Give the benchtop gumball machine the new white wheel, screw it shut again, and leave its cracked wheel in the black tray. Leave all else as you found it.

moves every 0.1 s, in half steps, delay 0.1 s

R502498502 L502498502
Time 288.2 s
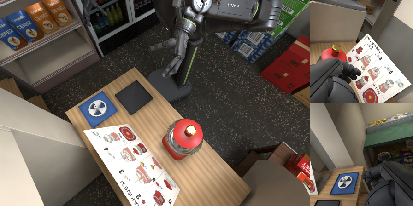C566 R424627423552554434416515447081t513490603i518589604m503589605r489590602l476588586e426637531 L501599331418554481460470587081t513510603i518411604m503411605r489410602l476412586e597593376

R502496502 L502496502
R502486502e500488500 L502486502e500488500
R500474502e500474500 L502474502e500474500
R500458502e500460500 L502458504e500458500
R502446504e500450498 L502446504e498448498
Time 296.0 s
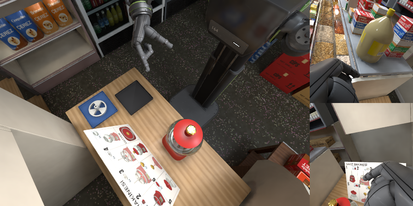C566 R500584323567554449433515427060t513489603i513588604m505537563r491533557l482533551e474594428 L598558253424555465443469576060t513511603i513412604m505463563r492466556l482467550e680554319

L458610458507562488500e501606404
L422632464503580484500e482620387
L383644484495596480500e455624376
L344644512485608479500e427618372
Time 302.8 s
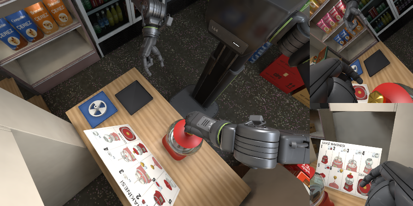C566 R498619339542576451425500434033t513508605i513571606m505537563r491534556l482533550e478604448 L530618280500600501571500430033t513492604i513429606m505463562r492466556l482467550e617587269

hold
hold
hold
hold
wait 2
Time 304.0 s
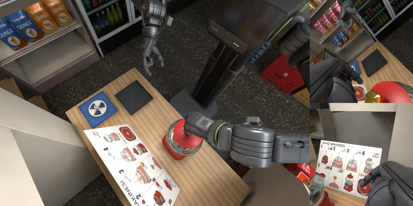C566 R498619339542576451425500434033t513508605i513571606m505537563r491534556l482533550e478604448 L530619280500600500570500429033t513492604i513429606m505463562r492466556l482467550e617587269

L494532498t500492500i500506500m500500499r500500499l501500499
L494540498t500498500i500501500m501500500r500500499l501500500
L498538498t500502500m500500501r499500500
L500524500m500500501r500500501
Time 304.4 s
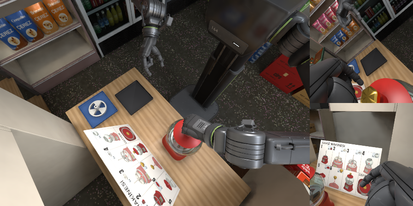C566 R498619339542576451425500434033t513508605i513571606m505537563r491534556l482533550e478604448 L529625280500600500570500429028t513488605i513431606m506463562r492466555l482467550e616589269

hold
L502502502
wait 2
Lt500494500i500504500
hold
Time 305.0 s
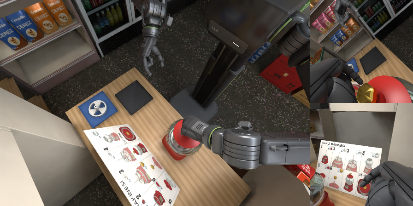C566 R498619339542576451425500434033t513508605i513571606m505537563r491534556l482533550e478604448 L529627279500600500570500429031t513491605i513431606m505463563r492466556l482467550e616590269

Li500504500
Lt500496500i500505500
Lt500496500i500506500
Lt500496500i500506500
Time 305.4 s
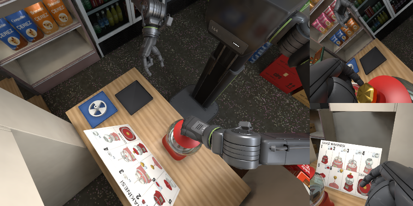C566 R498619339542576451425500434033t513508605i513571606m505537563r491534556l482533550e478604448 L529627279500600500570500429022t513485605i513436606m505463563r492466556l482467550e616590269

Lt500496500i500506500
Lt499500500i500502500
Lt500493499i501509498m500500499r500500499l500500499
L502500502t501486497i502515496m500500497r500500497l500500498
Lt501481495i502519494
Lm500500497l501500498
L502498502500494500500t501481495i502519495m500500497r500500498l501500498
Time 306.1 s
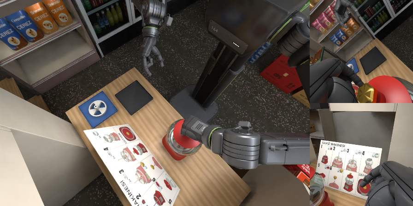C566 R498619339542576451425500434033t513508605i513571606m505537563r491534556l482533550e478604448 L529627280500600500570500429017t513482604i512441605m505463560r492466553l482467548e616590269

L502498502500482500500r500500498
L502498502500452500500m500500497r500500498l500500498
L502498500498414500500e546482502
L504498500498384500500i503519494m500500497r500500498l500500498
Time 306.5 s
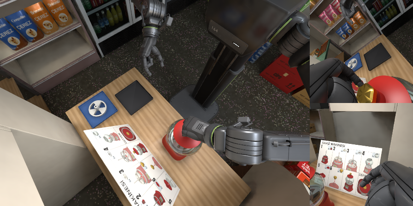C566 R498619339542576451425500434033t513508605i513571606m505537563r491534556l482533550e478604448 L529627279501600500586499449017t512481604i512440606m505463556r492467551l482467546e621589269

L504498502500368502500
L504498502500362502500
L502496502500360502500m500499498r500499498l500499499e484478499
L502496502498360502500e452472499
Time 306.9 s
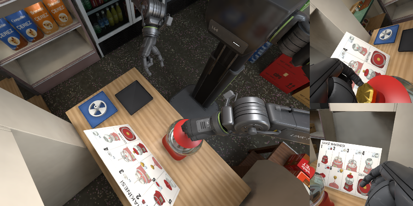C566 R498619339542576451425500434033t513508605i513571606m505537563r491534556l482533550e478603448 L529627280502600501597498525017t511481604i513440605m505463554r492466549l482467544e625585269

L500496502498360502500e422442504
L500498506498360502500e395382524
L500498504496360500500t505482495r499499499l500499499e371328557
L504496500496358496500e359312592
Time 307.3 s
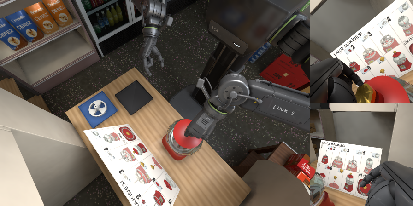C566 R498619338542576451425500434033t513508605i513571606m505537563r491534556l482533550e478604447 L529627280499600503547498588017t508480604i513440605m505462553r492466548l482466544e610569272

Re498494498 L506494498494356496500e354336616
L504492498494380496500e379388606
L502492500494426498500e424442570
Le464478534
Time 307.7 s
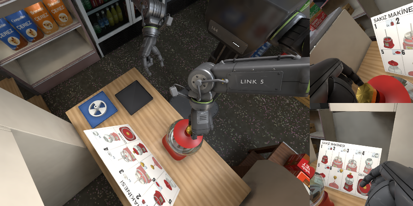C566 R498620339542576451425500434033t513508605i513571606m505537563r491534556l482533550e478603448 L529626280500600500479500598017t511480604i513440605m505462553r491465547l482465543e590547288

hold
hold
hold
L502498500500512500500t504486497i501514497r500499499e502492504
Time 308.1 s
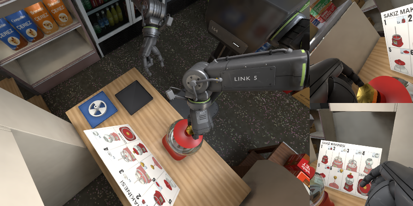C566 R498619339542576451425500434033t513508605i513571606m505537563r491534556l482533550e478603448 L529626280500600500475500597017t512482604i513441605m505462553r491465547l482465543e589546290

L502500500500530500500t501495499i500505499r500499500
L502500500500568500500t500501500i500499500r500501500
L502500500500604500500t499501500i501499500r500501500
L502500502502628500500t499502500i501498500e614554428
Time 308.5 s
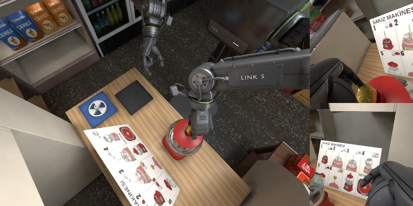C566 R498619339542576451425500434033t513508605i513571606m505537563r491534556l482533550e478603448 L529626280500600500509500600021t513484605i512439605m505462553r491465547l482465543e596545287

L502500502502636500500t499502500i501498500e636600411
L504500500500640502500t499505500i500495500m500500501r500500501l500500501e638632415
L506498496498638504500t500505500i500494500m500501505r500500503l500501501e619620442
L506498496498638504500i500496500m500502506r500501503l500502504
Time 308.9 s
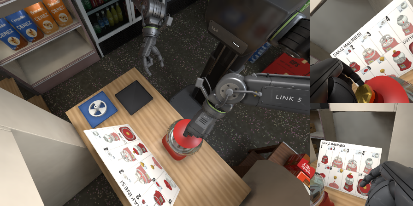C566 R498619339542576451425500434033t513508605i513571606m505537563r491534556l482533550e478603448 L529627280502600501579498561027t512487605i513434606m505463554r491465548l482465544e617562274

L504498498500636504500m500501506r500501505l500501502
L500496500500634504500m500500505l501501505e529562484
L498496500502632504500r500500503
L498498500502634504500r500499503
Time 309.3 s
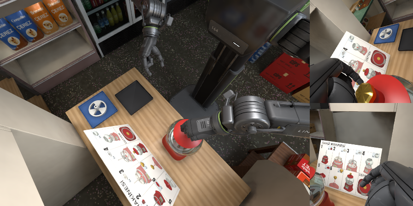C566 R498619339542576451425500434033t513508605i513571606m505537563r491534556l482533550e478603448 L529627280502600499599498486029t512489604i513432605m505464561r492466553l482467548e625573271

L498498502504634504500i499500500m500500501r500500502
L498498506504604504500l500500501
L498496508504560504500
hold
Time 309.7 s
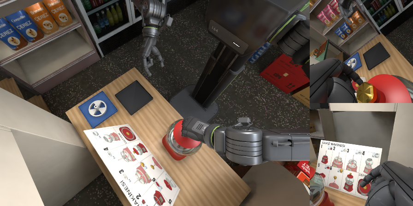C566 R498620339542576451425500434033t513508605i513571606m505537563r491534556l482533550e478603448 L529627279500600499572499430029t512489604i512432605m505464562r492466555l482467550e617579269

hold
hold
hold
Lt500495500i500504500
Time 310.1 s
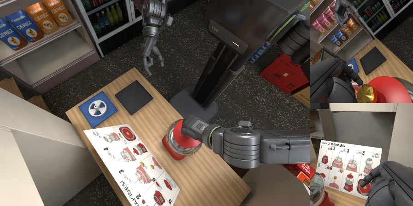C566 R498619339542576451425500434033t513508605i513571606m505537563r491534556l482533550e478603448 L529626280500600500570500428029t512489604i512432605m505464562r492466555l482467550e617580269

Li500505500
Li500505500
Lt500496500i500506500
Lt500496500i500506500
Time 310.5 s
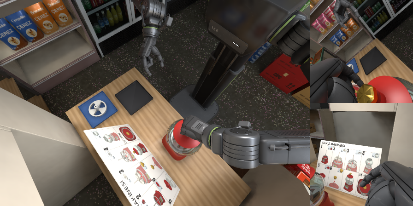C566 R498619339542576451425500434033t513508605i513571606m505537563r491534556l482533550e478603448 L529626280500600500570500428021t512484605i512438606m505464562r492466555l482467550e617580269

Lt500496500i500506500
Lt501499500i501503500
Lt501492499i501510498m500500499r500500499l500500499
Lt501485496i502516495m500500497r500500497l500500498
Lt502481495i503519494l501500498
L504500500500496500500m500500497l501500498
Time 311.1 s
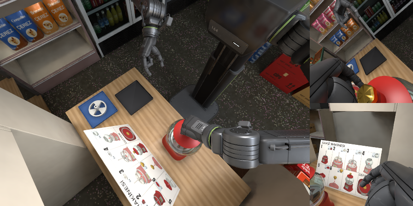C566 R498619339542576451425500434033t513508605i513571606m505537563r491534556l482533550e478603448 L529626280500600500570500428018t512483604i512441605m505464560r492466553l482467549e617580269

L504498500500484500500t502481495i503519494m500500497r500500498l501500498
L504498500500458500500r500500498
L504498500500420500500m500500497r500500498l500500498e542474506
L504498500500390500500
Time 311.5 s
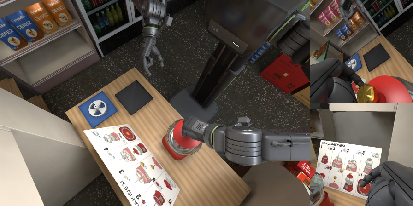C566 R498619339542576451425500434033t513508605i513571606m505537563r491534556l482533550e478603448 L529627280500600500580500440017t512482604i514441605m505463557r492467551l483467546e619579269

L504498502500372500500m500500497r500500498l500500498
L504498502500368502500
L504496502500364502500
L504496502498362502500t504482496m500499499r500499499l500499499e456454510
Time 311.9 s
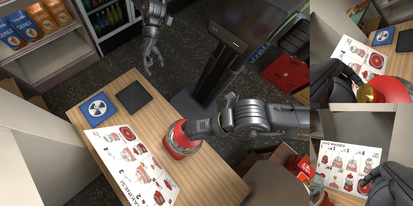C566 R498619339542576451425500434033t513508605i513571606m505537563r491534556l482533550e478603448 L529627279502600501598498519017t511481604i514440605m505463554r492467549l482467544e625571272

L502496502498360502500
L502496502496360502500e401446519
L502496504496360502500e378418542
L502496504496360500500m500500499r500499499l500499499e362394571
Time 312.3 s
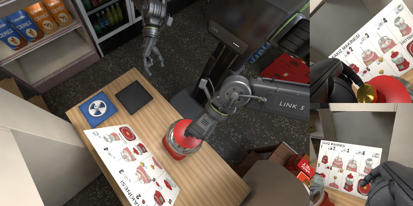C566 R498619339542576451425500434033t513508605i513571606m505537563r491534556l482533550e478603448 L529626279501600502561498579017t512481604i514440605m505463553r492466548l482466544e616565273

L502496504496358498500e355388598
L502494502496370498500e367408605
L502494502496412498500
Lt504482495r499499499
